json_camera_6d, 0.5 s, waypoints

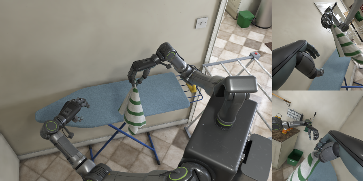R -4 -37 1384, -34 82 46, -90 -13 -43, 0, tips 18 51 146, 25 68 149, 5 65 148, -15 61 144, -33 64 129. L -287 119 1385, 28 15 95, -39 92 -3, 51, tips 18 -21 148, 25 -90 149, 5 -90 149, -15 -91 145, -33 -94 130. Camera 2313, 1 -68 -74
{"right": {"position": [-0.004, -0.037, 1.384], "rotation": [0.289, 0.559, -0.777, -0.895, -0.129, -0.426], "gripper": 0.000, "thumb": [0.018, 0.051, 0.146], "index": [0.025, 0.068, 0.149], "middle": [0.005, 0.065, 0.148], "ring": [-0.015, 0.061, 0.144], "little": [-0.033, 0.064, 0.129]}, "left": {"position": [-0.287, 0.119, 1.385], "rotation": [0.876, 0.360, -0.320, -0.389, 0.921, -0.028], "gripper": 0.051, "thumb": [0.018, -0.021, 0.148], "index": [0.025, -0.090, 0.149], "middle": [0.005, -0.090, 0.149], "ring": [-0.015, -0.091, 0.145], "little": [-0.033, -0.094, 0.130]}}

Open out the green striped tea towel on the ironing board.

{"right": {"position": [-0.020, -0.043, 1.376], "rotation": [0.289, 0.559, -0.777, -0.896, -0.129, -0.426], "gripper": 0.000, "thumb": [0.019, 0.061, 0.143], "index": [0.025, 0.060, 0.146], "middle": [0.005, 0.063, 0.147], "ring": [-0.015, 0.061, 0.144], "little": [-0.033, 0.064, 0.129]}, "left": {"position": [-0.279, 0.142, 1.390], "rotation": [0.864, 0.476, -0.163, -0.474, 0.879, 0.057], "gripper": 0.044, "thumb": [0.018, -0.028, 0.148], "index": [0.025, -0.086, 0.149], "middle": [0.005, -0.088, 0.149], "ring": [-0.015, -0.089, 0.145], "little": [-0.033, -0.092, 0.130]}}
